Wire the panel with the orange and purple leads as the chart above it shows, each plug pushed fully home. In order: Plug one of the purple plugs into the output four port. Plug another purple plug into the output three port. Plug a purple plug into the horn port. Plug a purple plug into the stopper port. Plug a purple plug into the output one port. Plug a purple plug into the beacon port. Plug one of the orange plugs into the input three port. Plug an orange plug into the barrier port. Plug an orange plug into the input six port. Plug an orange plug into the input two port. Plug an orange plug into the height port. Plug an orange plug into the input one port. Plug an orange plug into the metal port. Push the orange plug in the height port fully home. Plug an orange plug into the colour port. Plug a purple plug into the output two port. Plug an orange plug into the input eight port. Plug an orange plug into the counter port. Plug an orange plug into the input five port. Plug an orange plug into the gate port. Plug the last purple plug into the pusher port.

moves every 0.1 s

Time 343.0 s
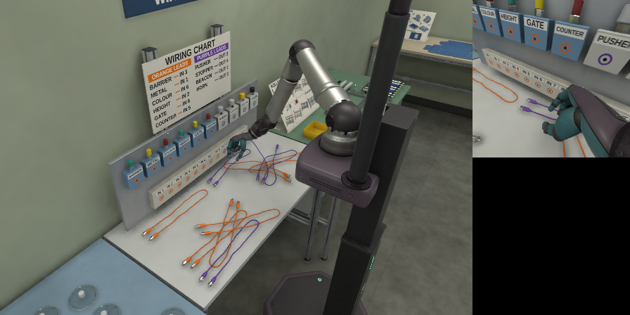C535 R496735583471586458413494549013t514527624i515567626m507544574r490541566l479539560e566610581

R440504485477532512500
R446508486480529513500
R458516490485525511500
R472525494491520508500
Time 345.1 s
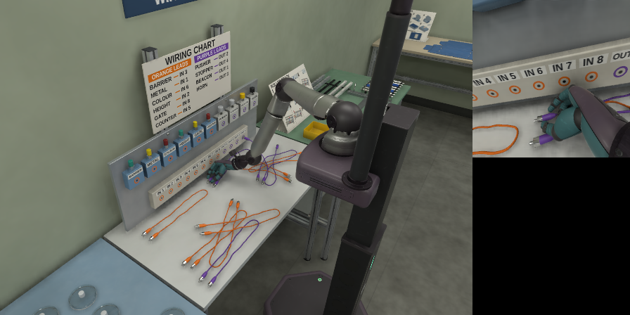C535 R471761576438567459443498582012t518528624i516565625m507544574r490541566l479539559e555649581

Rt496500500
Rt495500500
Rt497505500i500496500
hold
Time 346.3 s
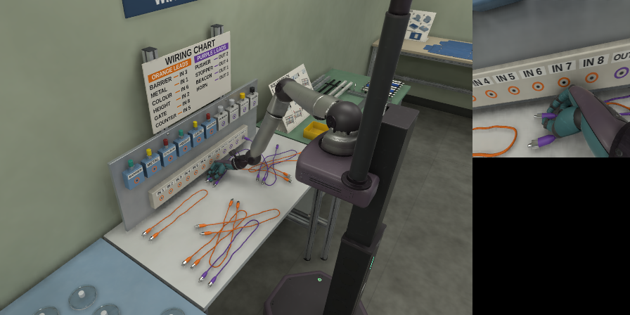C535 R471761577438567459443497582002t519534624i517559625m507544571r490540563l479539556e555649581

Rm500500497l500501498
R504495494m500500497r500500497l500501498
R508485492
R516474485499504499500m500500497r500500497l500501498
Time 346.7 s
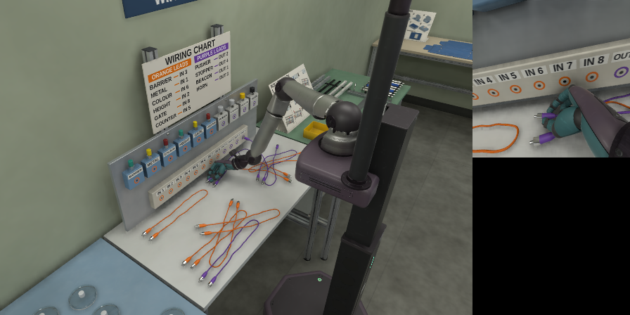C535 R472760575439567458442498582002t518534624i517559625m507544568r490540560l479540554e555647581

R525467479500509500500t499520493i502481493m500500497r500501497l500501498
R536473468500514499500t498515495i501485495m500500497l500501498
R545484462501519499500t499518494i503483494m500500497l500501498
R547496462501521498500t500520492i504480492m500501498r499501499
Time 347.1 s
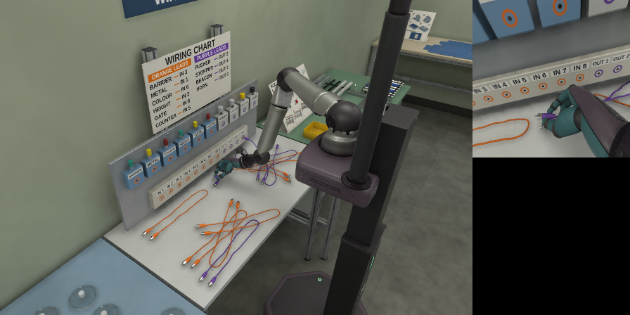C535 R482750567434567467454498589003t517534624i516559625m507544564r491541557l478542551e556638582

R544505465501521498500t500523491i504478491
R534513473500516498500t501525490i503475489r499502499
R525520481500512499500
R515524489t504525490
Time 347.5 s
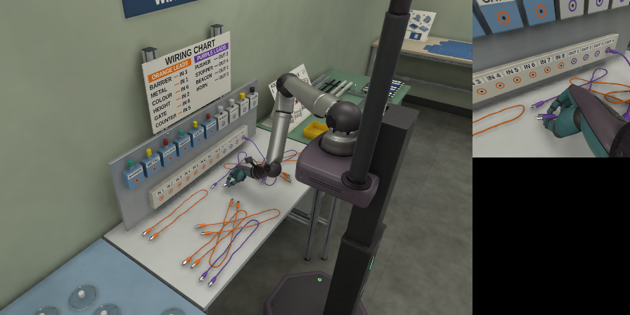C535 R494754558430569482474498596002t515535624i516558625m507545563r490542556l478542551e556645582

R508525494t504521492i504481492
R504518497500501500500t503513496i502489496m500500499
Rt502512496
R501503499
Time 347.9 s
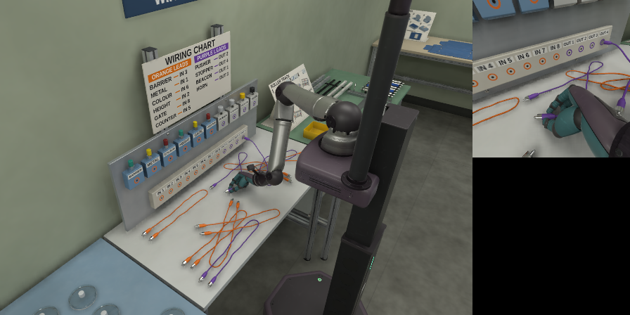C535 R496760556430569484476498597003t517534624i517559625m507545562r490543556l478542551e555653581

Rt501513496
Rt501516495i502485495m500500501
Rt502518493i503482493
Rt501511497i502489497
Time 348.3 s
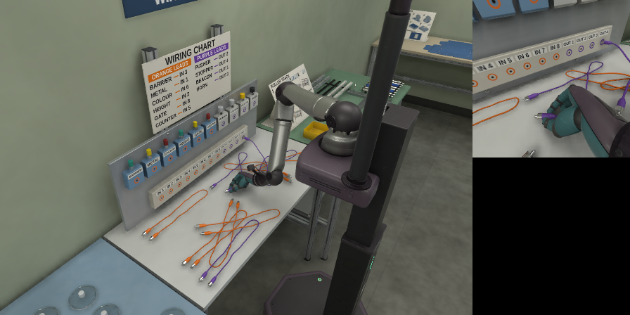C535 R496760556430569484476498597002t518535624i516559625m507545563r490543556l478542551e555653581

Rt500502500i500498500m500500499
Rt499498500i499502500m500500499
Rt499496500i499504500
Rt499495499i499505499
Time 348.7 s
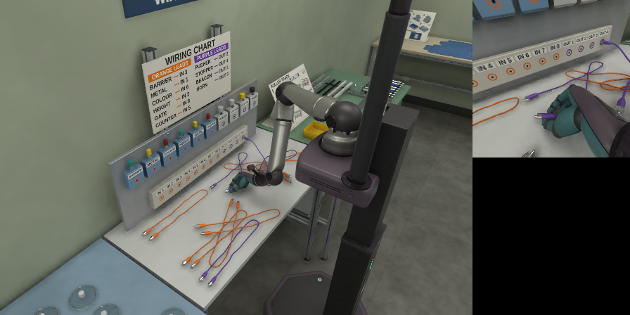C535 R496761556430569484476498597005t518533624i516561626m507545562r490543556l478542551e555653581

Rt500496500
Rt500497500
R501500500i500504500
Rt500498500i500504501
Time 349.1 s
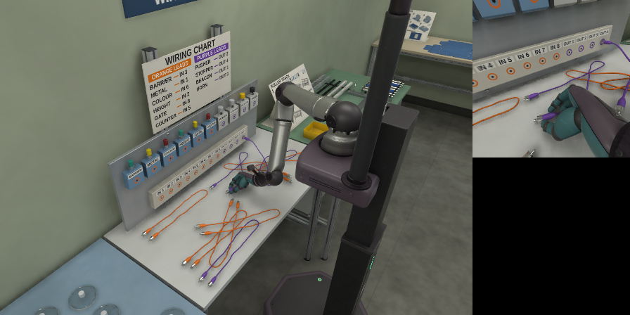C535 R496761556430569484476498597010t518529624i516563624m507545562r490543556l478542551e555653580

hold
R501497500t497499500i499505501m500499505r500498505l500498504
R502490500t497505500i499499500m499498512r500498510l501497508
R504481501t498509498i500494498m500499508r500499506l501498505
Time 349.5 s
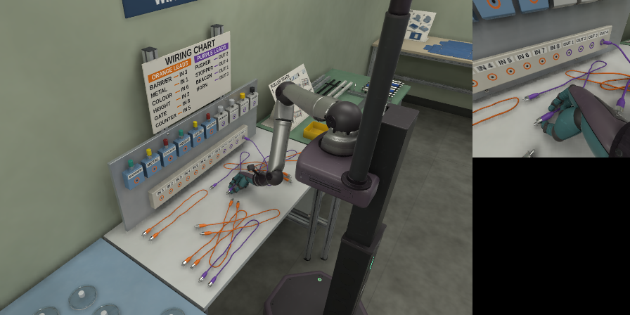C535 R497760556430569484476498597012t516529624i515567625m507544567r490541561l478540555e556652581

R507472501t500511497i501489497m500500501r500501499l501500500
R508469501t500496501i500501501m500500502r500500502l500500502
R508472500i499505502m500500502r500500502l500499503
R507479500r500500502
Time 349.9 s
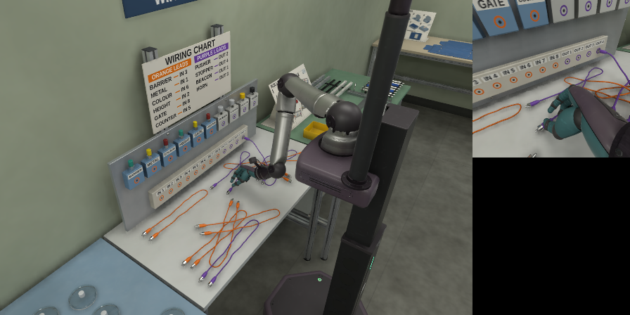C535 R499750557430569484476498597007t515531624i516564625m507543572r490541564l479539558e557643582

R504488500m500500502r500500502
R502494500t500499500
hold
hold
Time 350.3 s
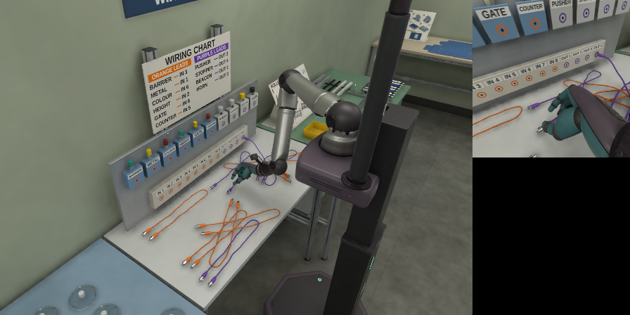C535 R500747557430569484476498597011t515528625i515565626m507543574r490541566l479539559e558641583

hold
R505494504501495499500t500501500i500499500
R511488510501488498500
R518480520501479497500
R525475527502472496500
